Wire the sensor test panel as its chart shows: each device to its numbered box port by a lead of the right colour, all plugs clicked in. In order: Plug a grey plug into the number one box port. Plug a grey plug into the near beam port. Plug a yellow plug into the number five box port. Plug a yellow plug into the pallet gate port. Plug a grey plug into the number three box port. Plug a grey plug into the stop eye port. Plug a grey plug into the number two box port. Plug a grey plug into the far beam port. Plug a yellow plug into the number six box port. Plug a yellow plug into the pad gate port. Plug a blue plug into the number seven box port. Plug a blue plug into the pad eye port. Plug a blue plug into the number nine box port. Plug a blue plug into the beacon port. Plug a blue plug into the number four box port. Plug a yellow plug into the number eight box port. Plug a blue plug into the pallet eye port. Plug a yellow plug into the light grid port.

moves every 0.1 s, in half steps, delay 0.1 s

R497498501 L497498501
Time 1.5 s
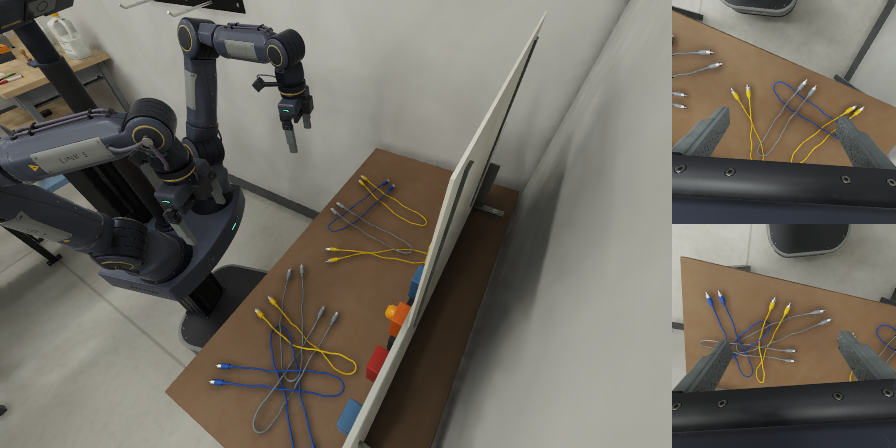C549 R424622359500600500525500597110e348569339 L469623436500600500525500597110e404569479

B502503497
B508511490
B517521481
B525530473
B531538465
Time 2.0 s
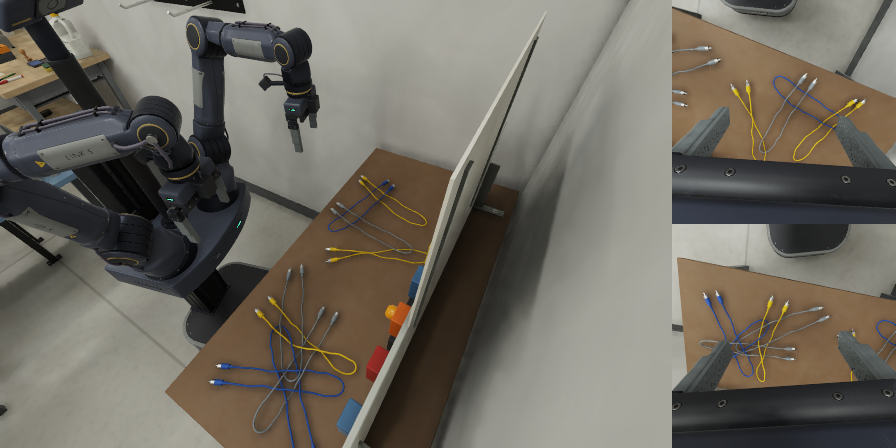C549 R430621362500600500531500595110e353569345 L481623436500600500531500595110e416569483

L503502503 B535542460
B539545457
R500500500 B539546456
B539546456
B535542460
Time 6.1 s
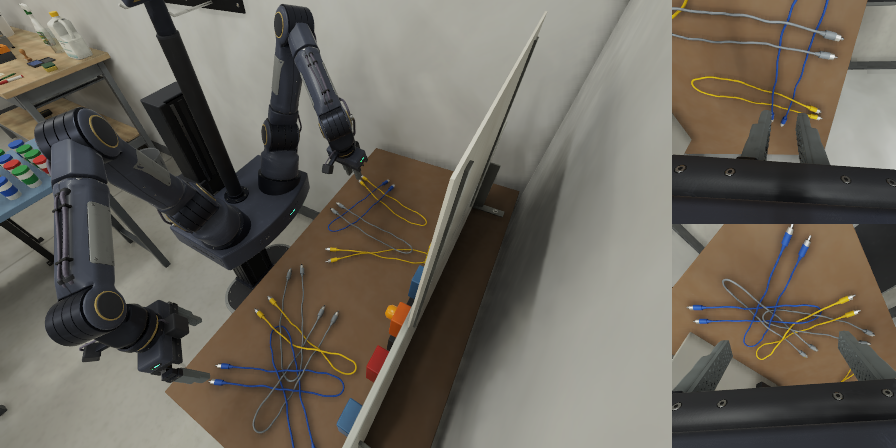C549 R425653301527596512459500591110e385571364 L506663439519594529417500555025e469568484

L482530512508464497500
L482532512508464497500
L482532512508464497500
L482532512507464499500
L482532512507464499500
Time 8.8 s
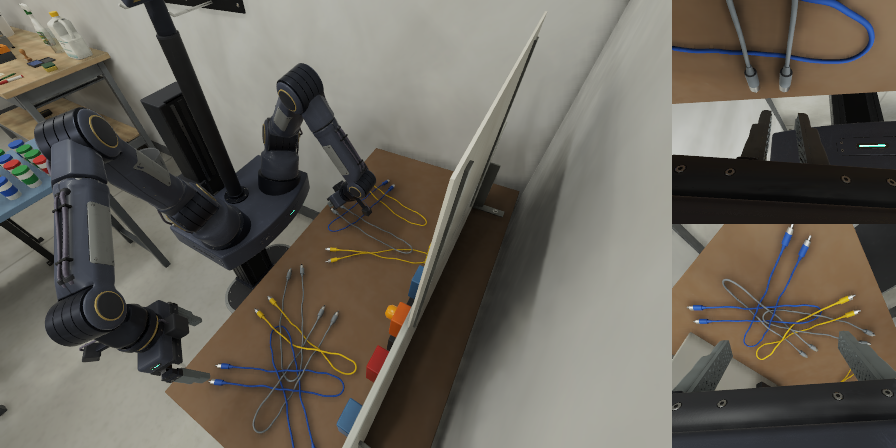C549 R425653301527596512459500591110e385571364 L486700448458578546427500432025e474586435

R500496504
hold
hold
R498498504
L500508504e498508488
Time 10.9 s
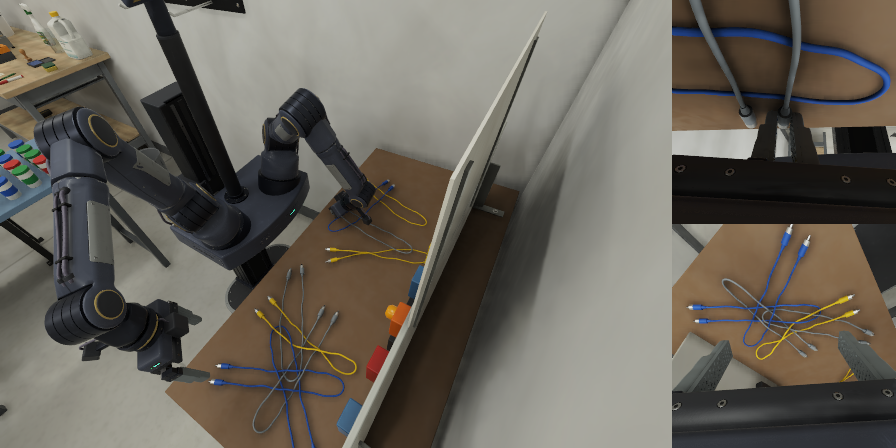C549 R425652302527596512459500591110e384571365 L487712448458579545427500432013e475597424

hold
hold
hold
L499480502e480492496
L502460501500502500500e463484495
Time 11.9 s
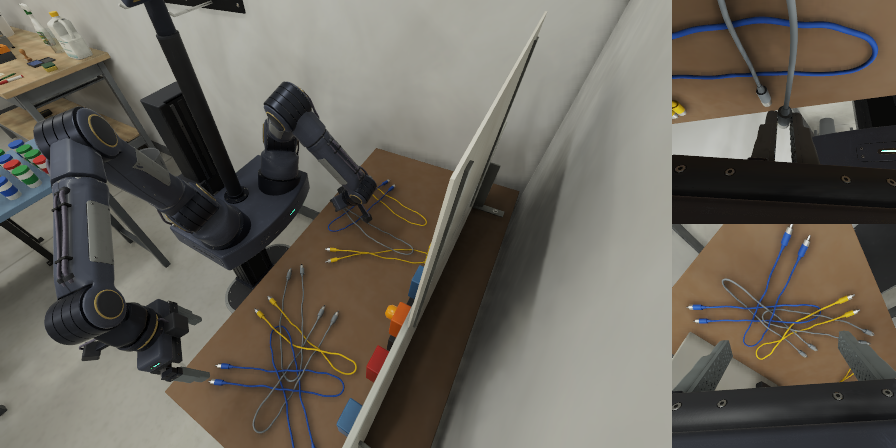C549 R425652301527596512459500591110e384571365 L494701447470578554413500452013e466592424

L533496494500538500500
L535496495500538500500
L535496493500538500500
L536496491501538498500
L536494491501536498500
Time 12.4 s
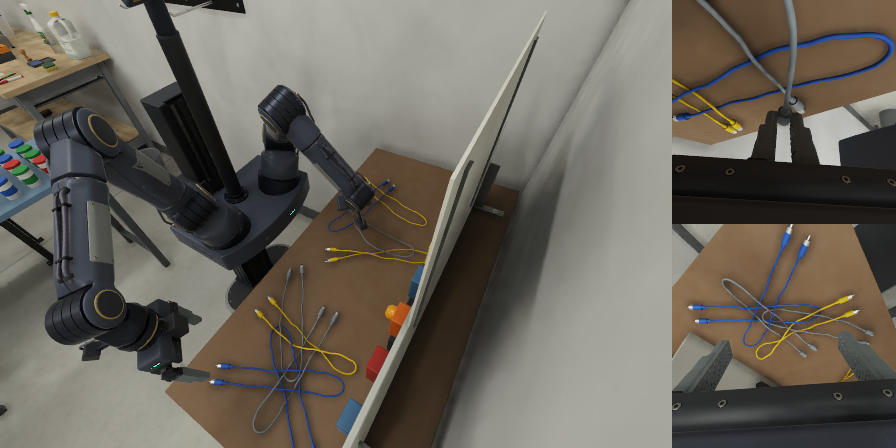C549 R425652302527596512459500591110e384571365 L504700444494578562401500490013e462593422

L536494491500538500500
L534496492500538500500
L534496490498538499500
L534494490498538499500
L534494490500538500500
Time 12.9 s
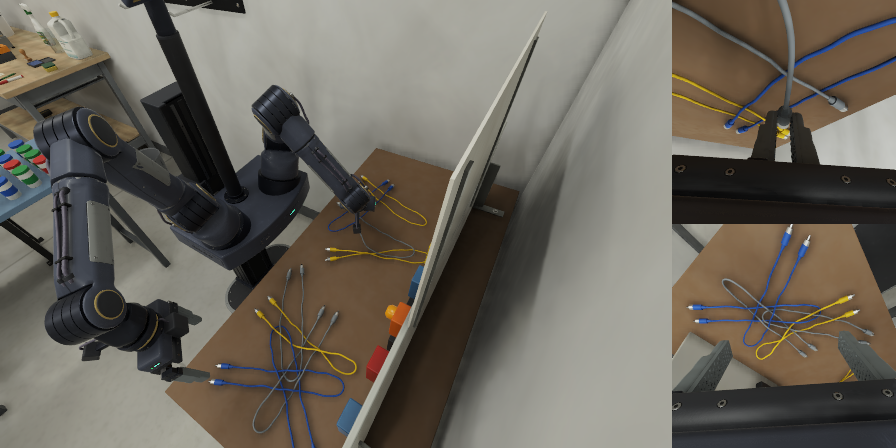C549 R425652302527596512459500591110e384571365 L513699441514578561402500522013e459592422

L537496489501538498500
L535496489501538498500
L535494489500538500500
L535494489500536500500
L533496488500536500500
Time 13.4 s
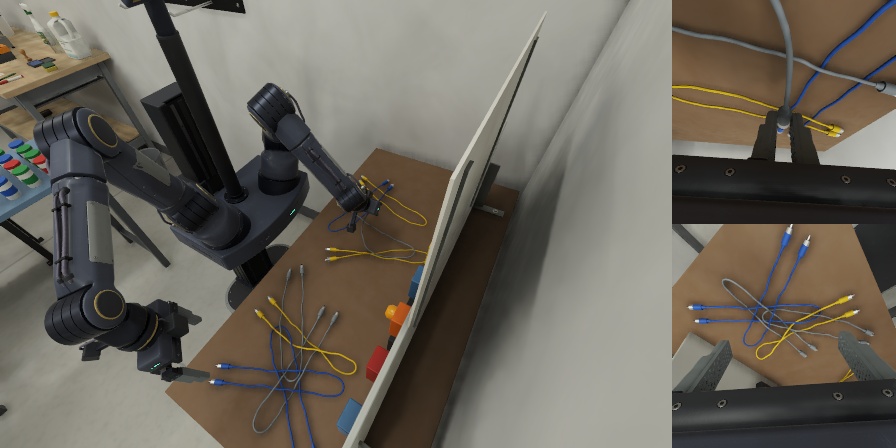C549 R425652302527596512459500591110e384571365 L523698437535578553417500555013e457591423

L533496488500538500500
L533494488498538499500
L534494486498538499500
L531494487501536498500
L531494487501538498500
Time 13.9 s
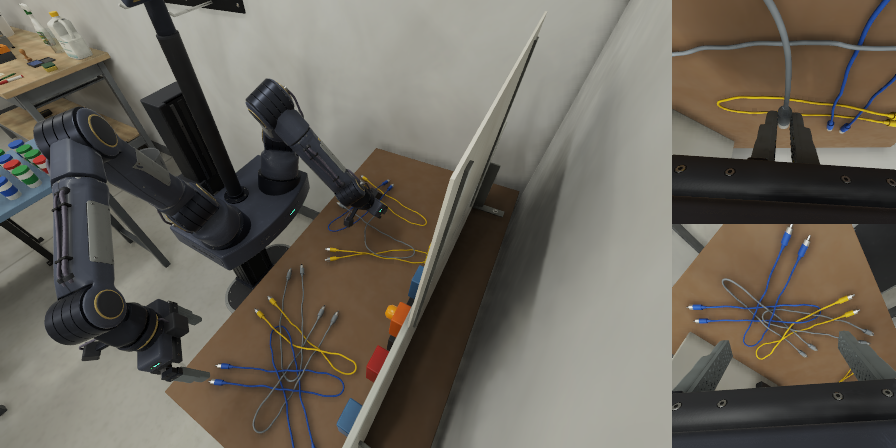C549 R425652302527596512459500591110e384571365 L533697432553577535445500583013e456590424

L532496485500538500500
L532496485500536500500
L532494485498538499500
L530494486498538499500
L530494486500538500500
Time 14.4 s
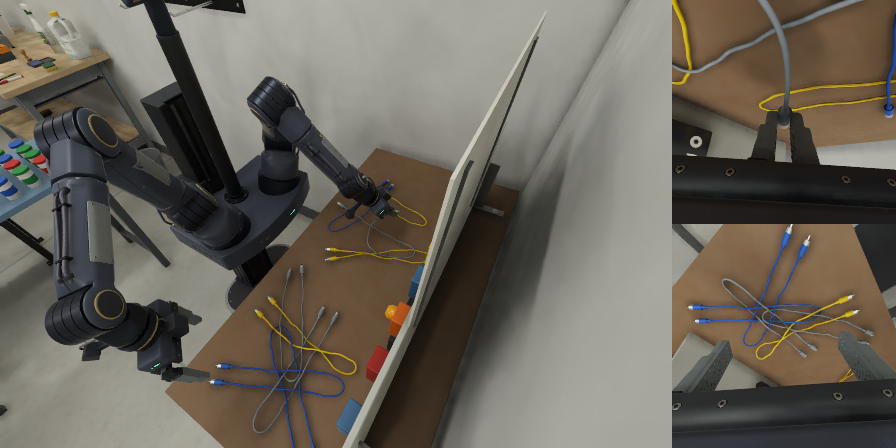C549 R425652302527596512459500591110e384571365 L541696428561577516474500597013e457589425

L532494485500538500500
L532494485498538499500
L528496485499538497500
L528496485501538498500
L528494484500538500500e523508501
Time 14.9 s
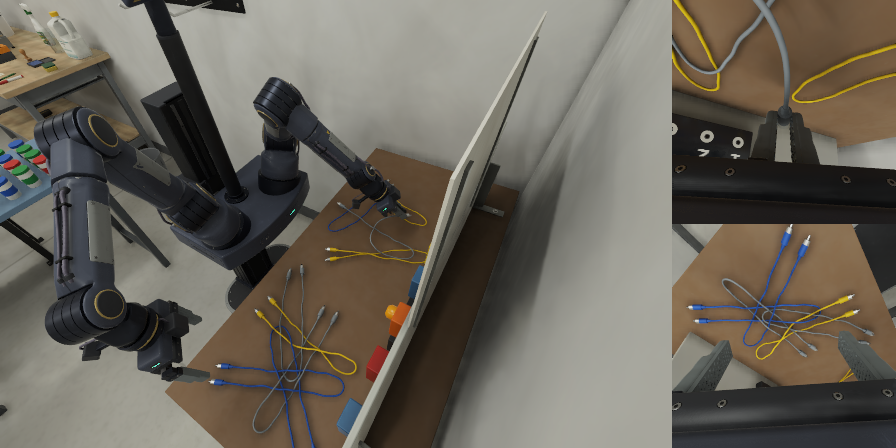C549 R425652301527596512459500591110e384571365 L550695423564577494511499599013e462590425

L530494486498538499500e529506503
L528494485498538499500e533506505
L528494484500536500500e537504511
L531496483500534500500
L536496480498532499500
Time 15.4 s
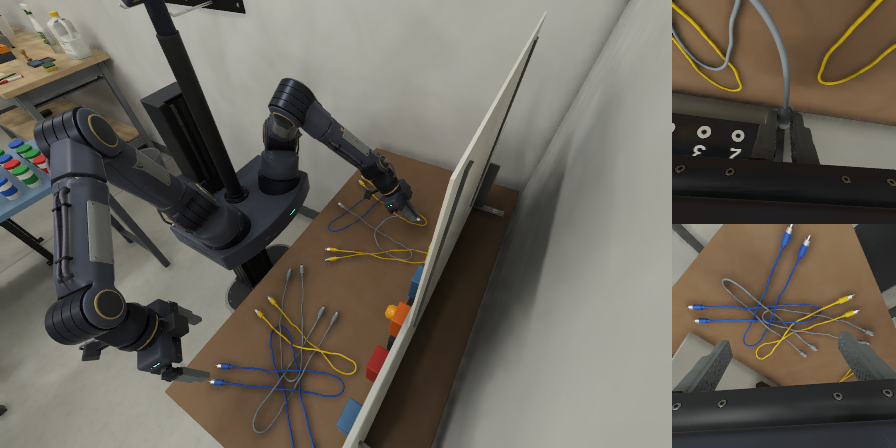C549 R425652302527596512459500591110e384571365 L559694417556577470547500588013e471591428

L542500476498520499500
L548504472500508500500e540520503
L543504475500502500500e529522497
L532500481
L516498492
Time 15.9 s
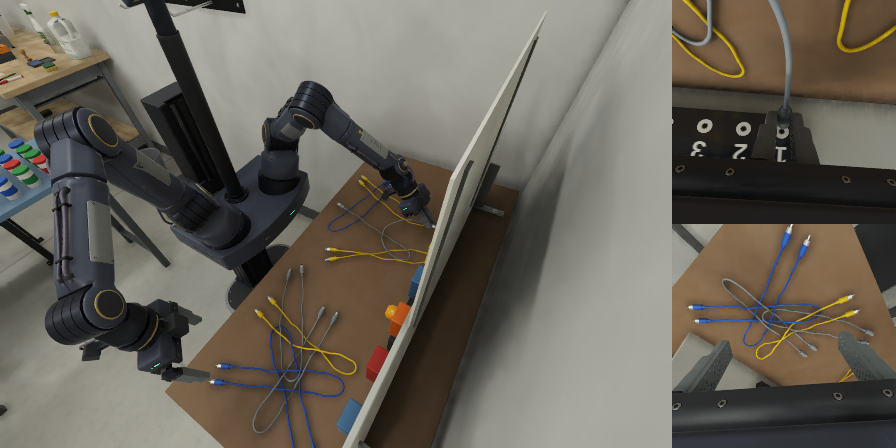C549 R425652301527596512459500591110e384571365 L570695411554577466553500585013e481595429

L504498500
hold
hold
hold
hold
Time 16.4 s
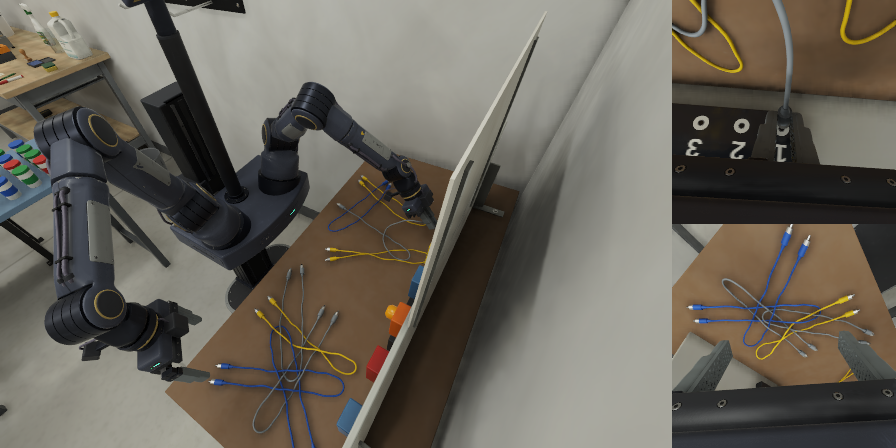C549 R425652302527596512459500591110e384571365 L570695411554577466553500585013e481595430

L506500496500502500500
L512500492
L514500493
L514498493
L514498493
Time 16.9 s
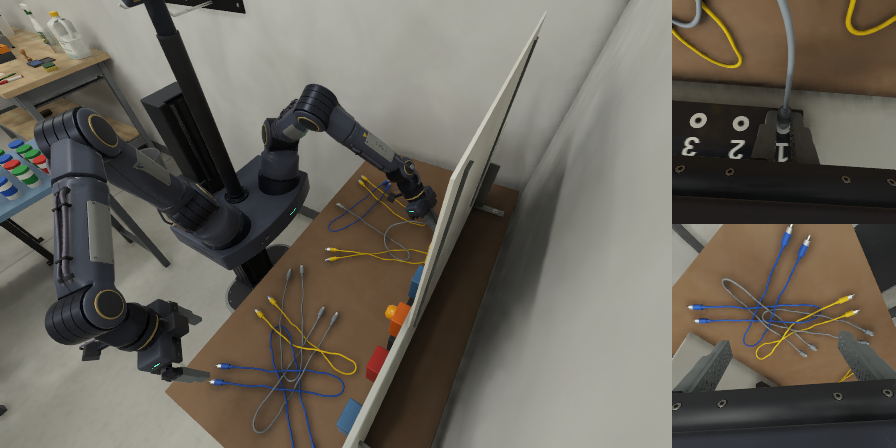C549 R425652302527596512459500591110e384571365 L573695409554577466554500584013e483597429

L514498493
L519498491
L522498488
hold
hold
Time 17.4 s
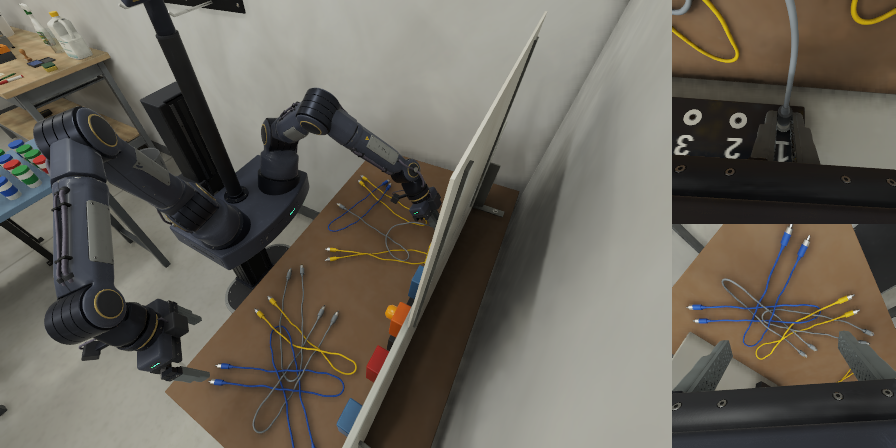C549 R425652302527596512459500591110e384571364 L575695407553578467554500584013e484599429

L508496497
L503496499
L497496501
L494496504497502497500
L494496504
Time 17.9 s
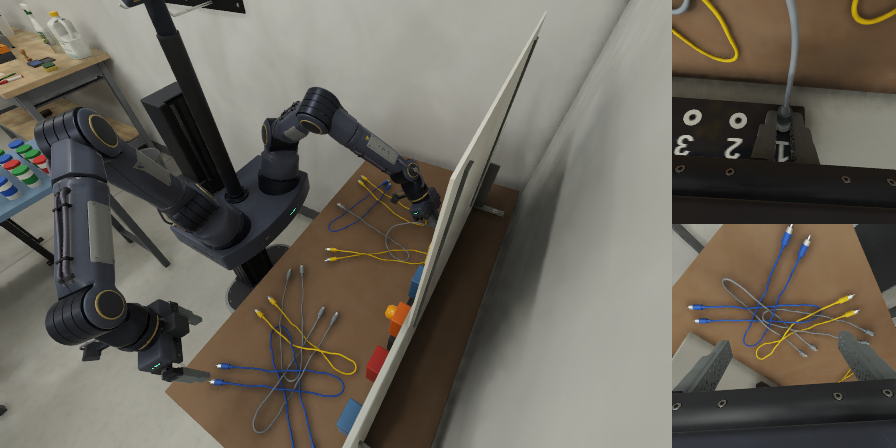C549 R426652301527596512459500591110e384571365 L575695407554577466554500584013e484598429

hold
hold
hold
hold
hold
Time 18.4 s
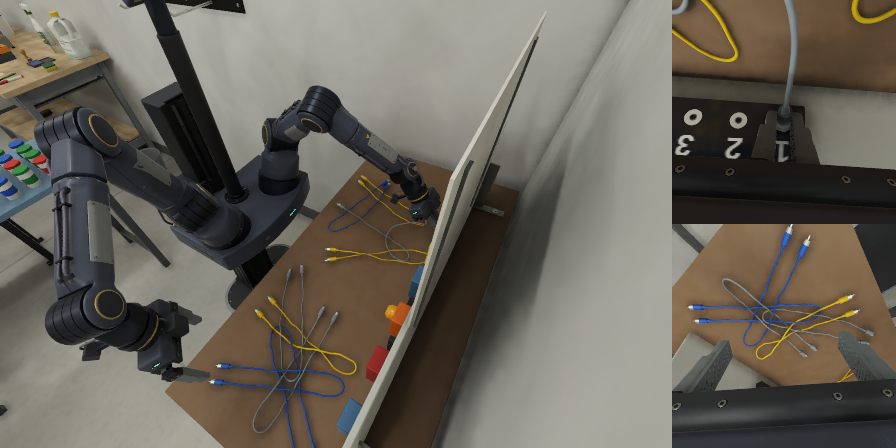C549 R425652301527596512459500591110e384571365 L575695407554576465554500584013e484598430

hold
hold
hold
hold
hold
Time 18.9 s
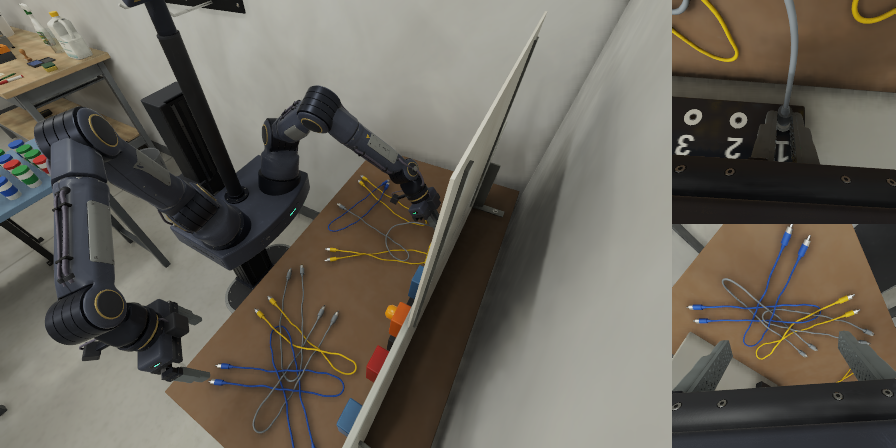C549 R425652302527596512459500591110e384571365 L575695407554576465554500584013e484598430

hold
hold
hold
hold
hold
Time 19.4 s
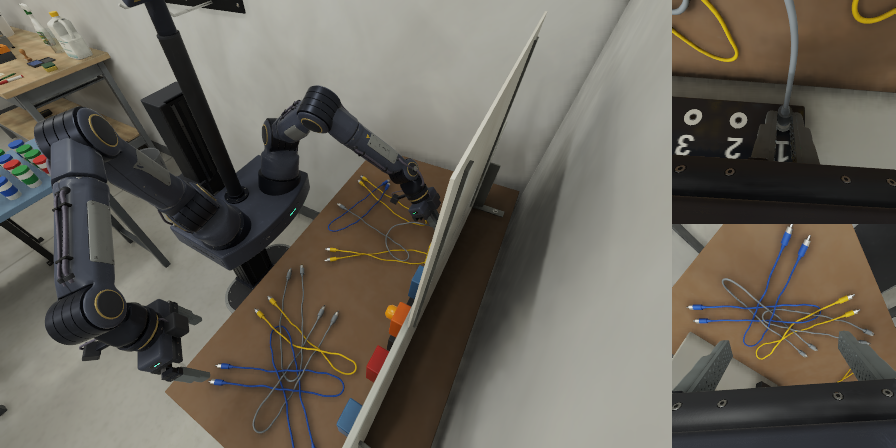C549 R425652302527596512459500591110e384571365 L575695407554576465554500584013e484598430

hold
hold
hold
hold
hold
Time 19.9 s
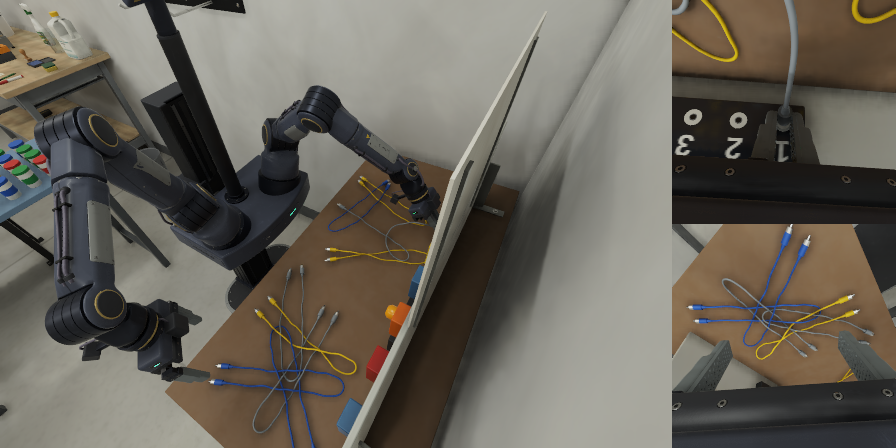C549 R425652302527596512459500591110e384571365 L575695407554576465554500584013e484598430

L494496504500500500512
hold
hold
hold
L497498503
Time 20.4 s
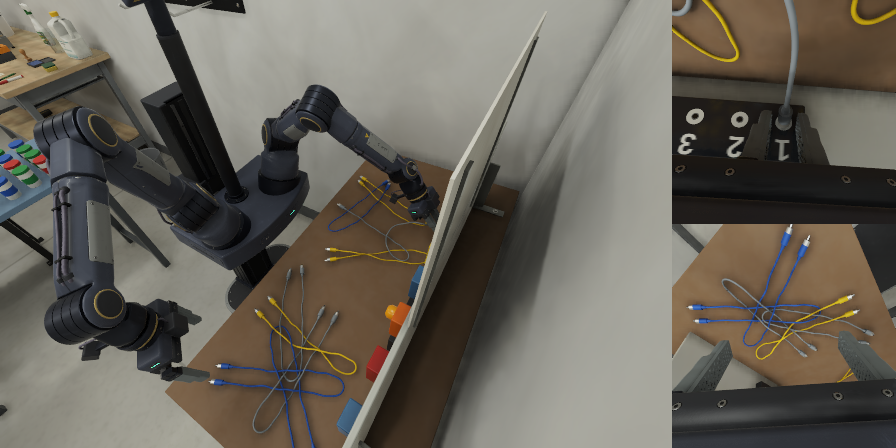C549 R425652302527596512459500591110e384571365 L574694408554576465554500584025e484597430

L490490509
L475476518e478478506
L449464533e461458516
L430460544500498500500e450444527
L428468548500488500500e444450525
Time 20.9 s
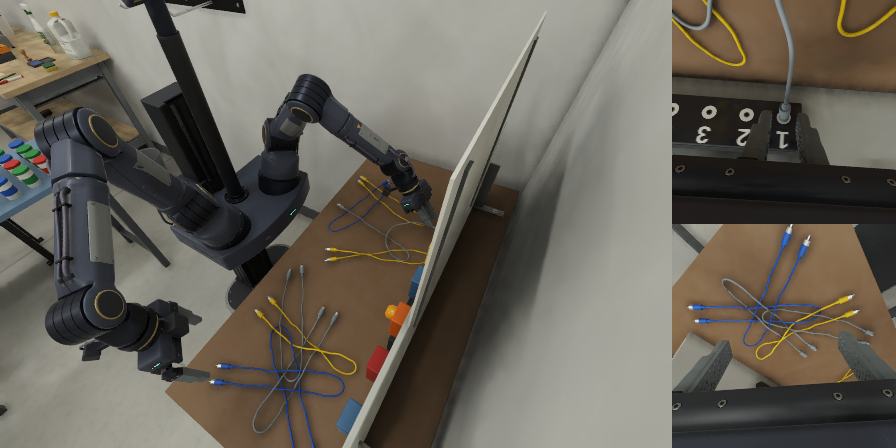C549 R425652302527596512459500591110e384571365 L564688414555576465554500584025e476588434

L433478546500478500500e440462514
L452490537500470500500e448480500
L470500526500464500500e463492491
L476506522499462502500e473496493
L476506521500462500500e480492501
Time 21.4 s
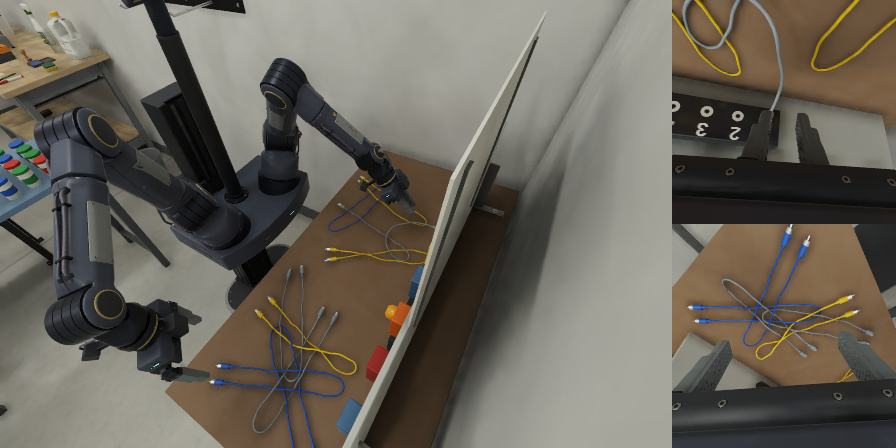C549 R425652301527596512459500591110e384571365 L552685422562576482528501596025e463583434

L476504521500462500500
L476504522500464500500e495490513
L476504522500464500500e497492512
L476504521500462500500e500494506
L474506522500462500500e499498502
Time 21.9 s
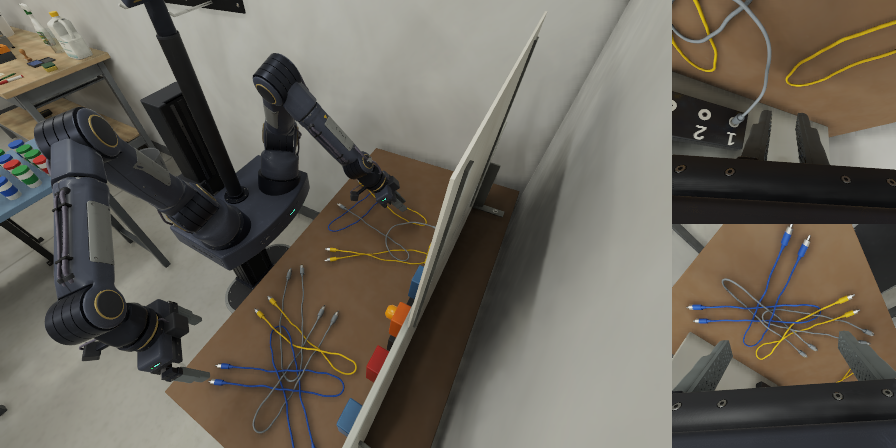C549 R425652302527596512459500591110e384571365 L546687428564576505492500600025e461580436

L474506522500462500500e499500497
L474504522500464500500
L475504520500464500500
L473504519500464500500
L472506521500462500500
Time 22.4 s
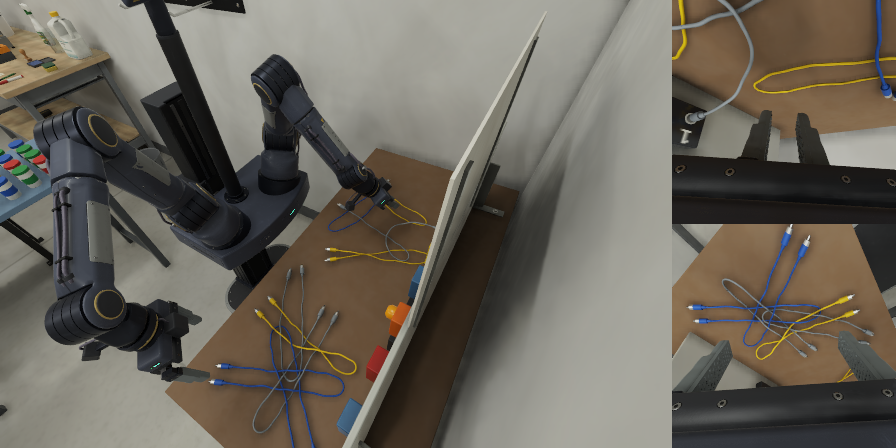C549 R425652302527596512459500591110e384571365 L538688433559576527458500591025e460581434

L472504521500462500500
L472504521500464500500
L472504521500464500500
L473504519500462500500
L470506520500462500500
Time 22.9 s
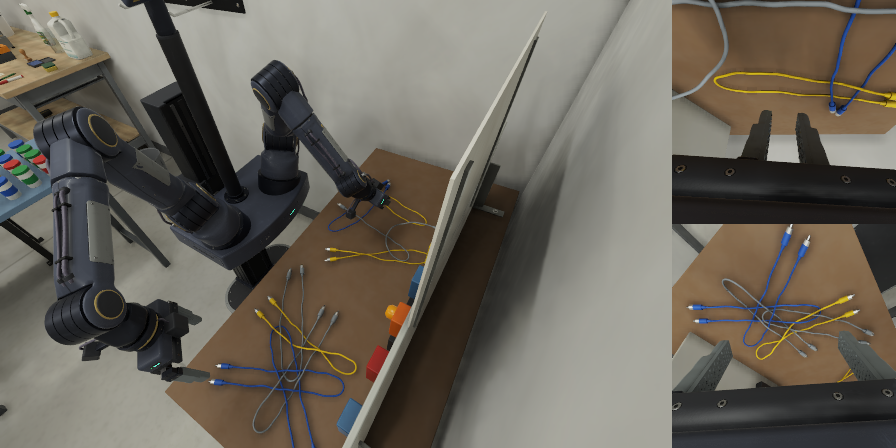C549 R425652302527596512459500591110e384571365 L530690438544576548426500568025e460584432

L470506520500464500500
L470504520500464500500
L471504518499464502500
L471504518499462502500
L471504518500462500500
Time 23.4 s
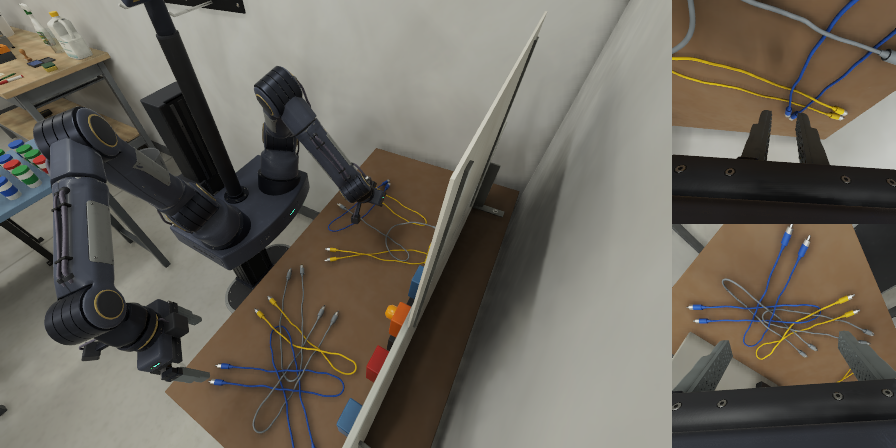C549 R425652302527596512459500591110e384570365 L522691443524576560407500538025e462586429

L471504518500464500500
L469504517500464500500
L469504517500464500500
L470504516500462500500
L470506516500462500500
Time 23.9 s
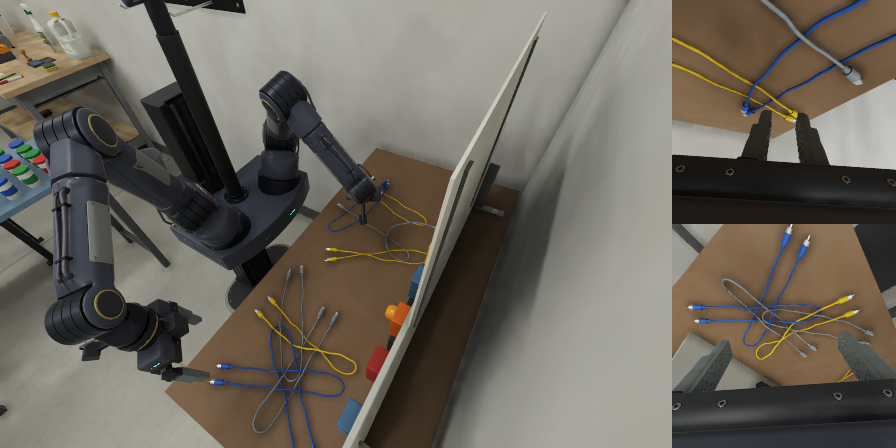C549 R425652302527596512459500591110e384570365 L514692446505576565400500507025e465588428

L467506517500462500500
L468504515500464500500e521504507
L469504513500464500500
L470504514499464502500
L470504516499462502500
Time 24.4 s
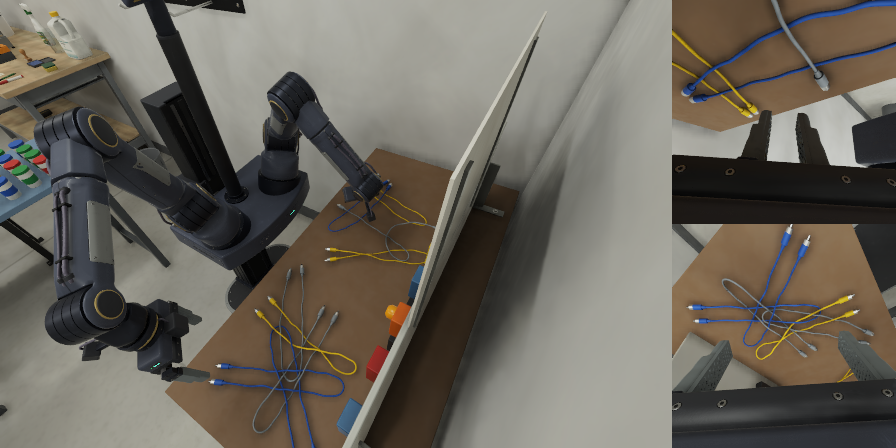C549 R425652302527596512459500591110e384571365 L506694450482576563404500472025e469589429

L469506513500462500500
L469504513500462500500
L469504511500462500500
L471504512500464500500
L471506512499466502500
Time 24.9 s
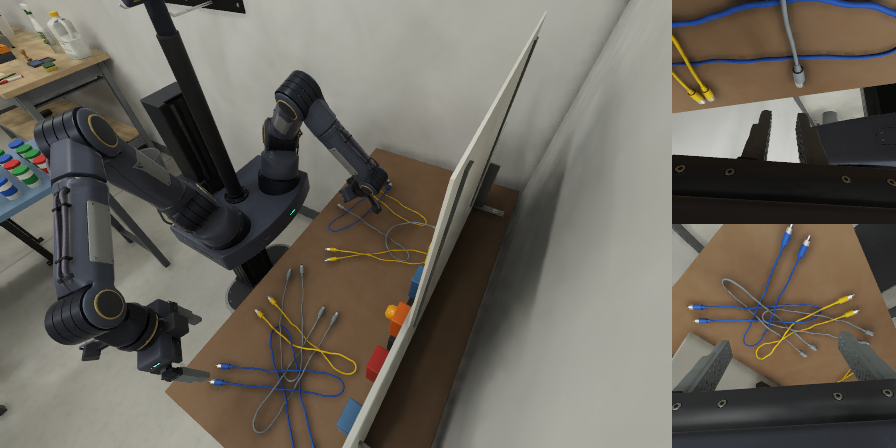C549 R425652302527596512459500591110e384571365 L498695453461576553420501440025e473589431

L474510511499468502500
L482518508500478500500
L490522504500488500500
L495514502
hold
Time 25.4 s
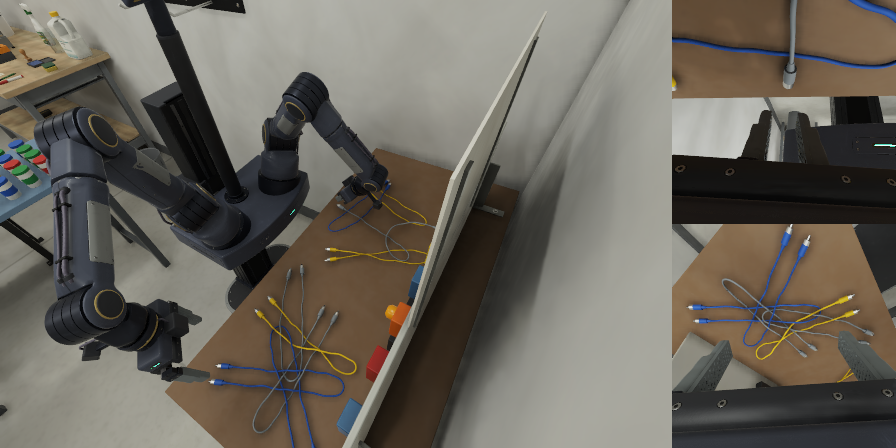C549 R425652301527596512459500591110e384571365 L493700454452575545432500427025e477591432

hold
hold
hold
hold
hold
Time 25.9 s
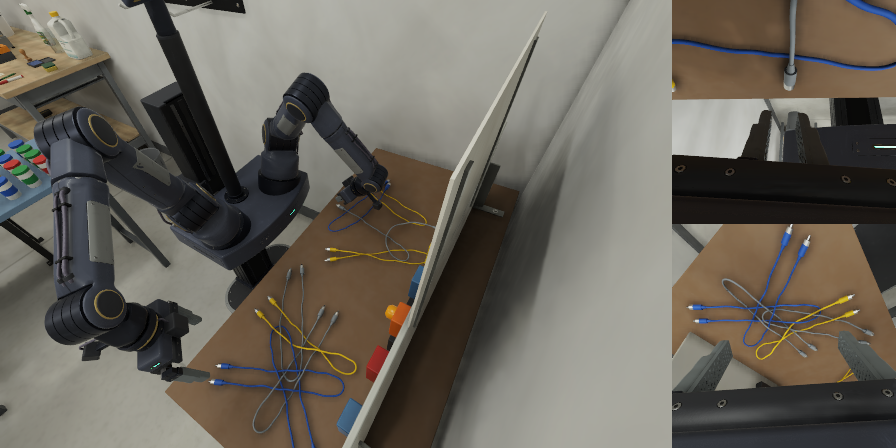C549 R425652302527596512459500591110e384571365 L493700454452575545432500427025e477591432

hold
hold
hold
hold
hold
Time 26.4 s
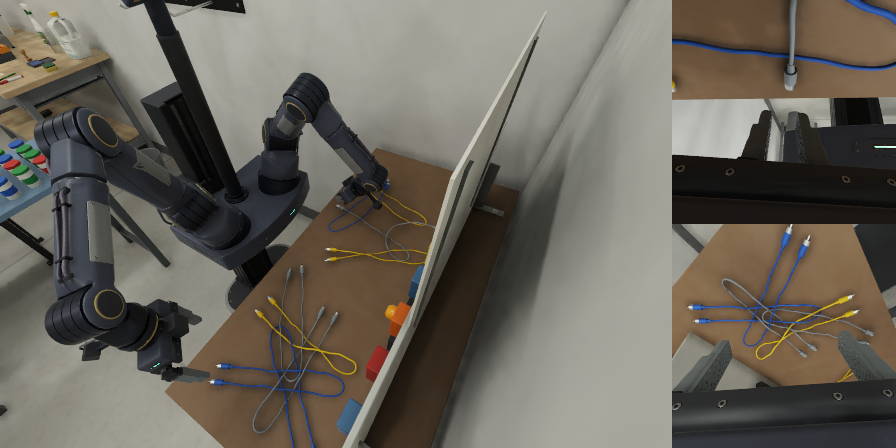C549 R425652302527596512459500591110e384571365 L493700454452575545432500427025e477591432

hold
hold
hold
L498518499499496497500
L497536497497492497500
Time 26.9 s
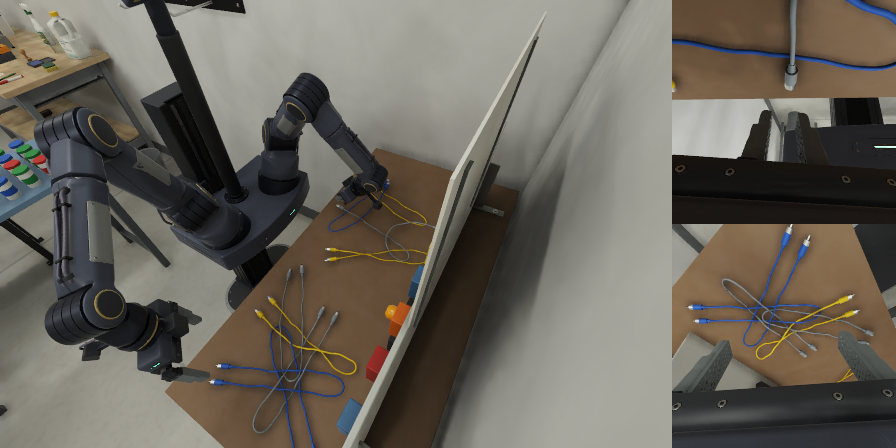C549 R425652302527596512459500591110e384571365 L493701454452576544433500426025e478592431

L497542497498492499500
L499540497498494499500
L500532500
L499522502
L499514502
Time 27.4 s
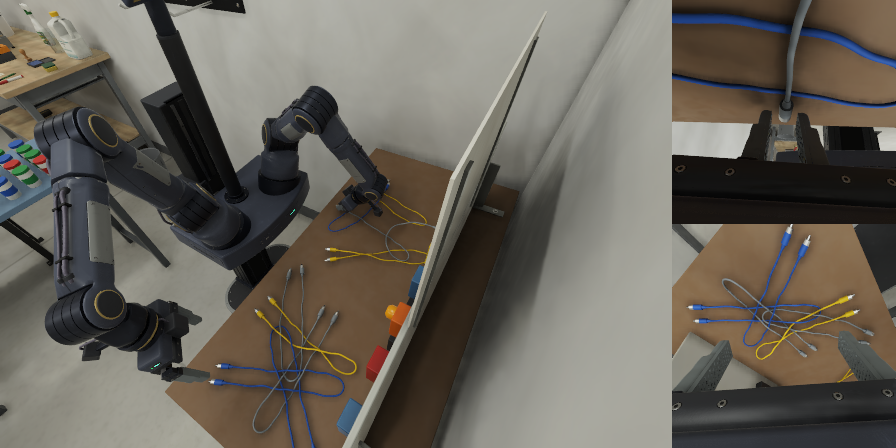C549 R425652302527596512459500591110e384571365 L493711453451577541436500423025e483598428

L499506502
hold
hold
L499500502500500500475
hold
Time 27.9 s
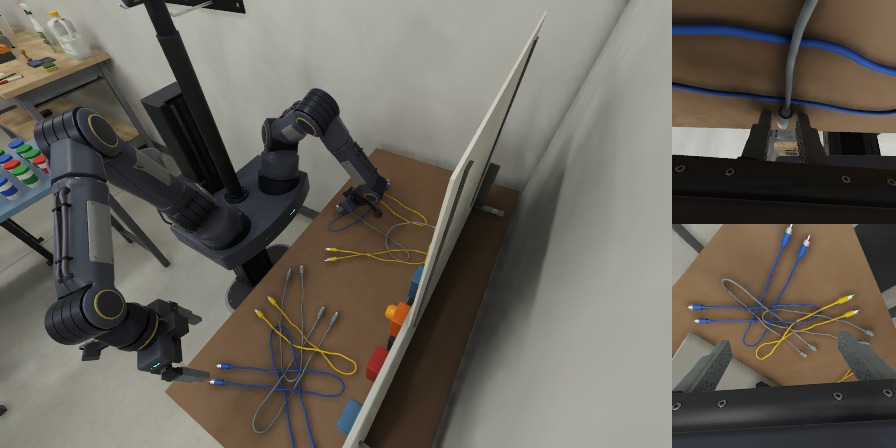C549 R425652302527596512459500591110e384571365 L493712453451577541436500423025e483599428

hold
hold
hold
hold
hold
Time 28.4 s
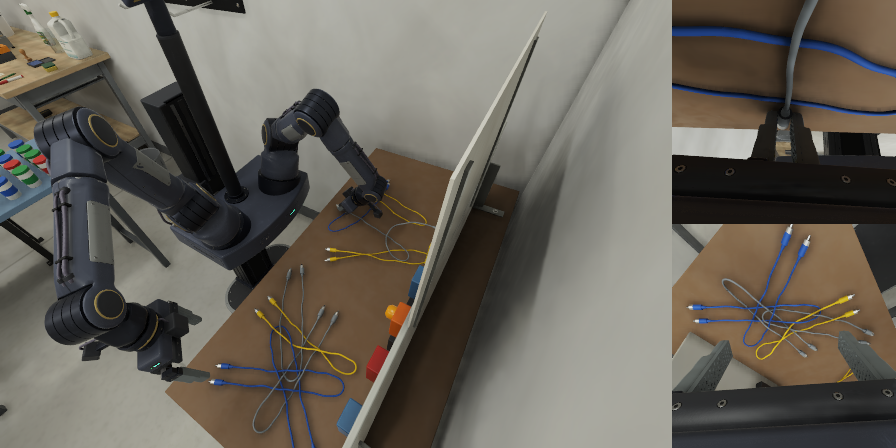C549 R425652302527596512459500591110e384571365 L493712453451577541436500423013e483599428

hold
hold
hold
hold
L499480502e485488500
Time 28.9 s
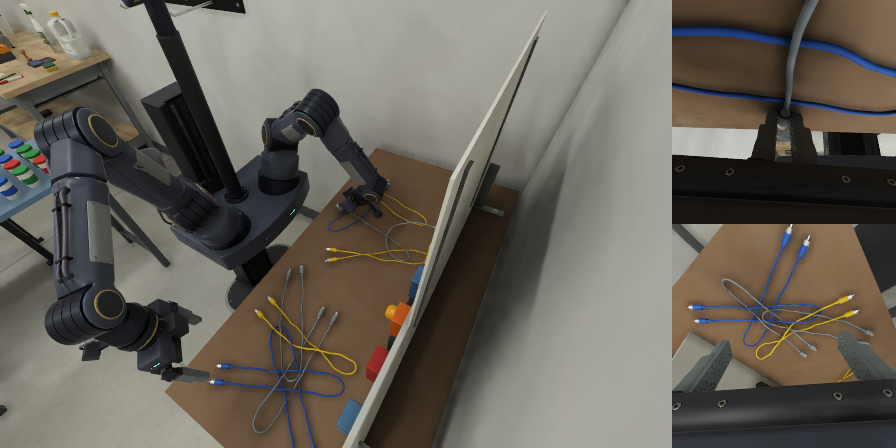C549 R425652302527596512459500591110e384571365 L493711453451577541436500423013e483599428

L501456503500502500500e467478497
L507436503500508500500e458464507
L516426504500518500500
L526444504500528500500
L533468503500534500500
